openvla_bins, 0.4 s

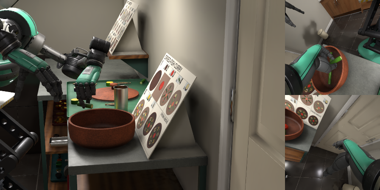R -288 2 1243, 1 96 27, 100 2 -9, 96, tips 15 -12 123, 21 106 124, 4 106 125, -13 107 122, -28 104 102. L -206 31 1636, 5 97 25, 43 -25 87, 3, tips 15 -34 124, 16 -60 125, 7 -45 63, -10 -43 56, -22 -42 51. Base. Camera 582, 0 -96 -27

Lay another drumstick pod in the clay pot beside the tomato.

128 128 128 128 128 128 255 128 128 128 128 128 128 128 128 128 128 128 128 128 128 128 136 139 99 129 115 126 0 128 128 128 128 128 128 128 128 128 128 128 128 128 128 128 128 128 128
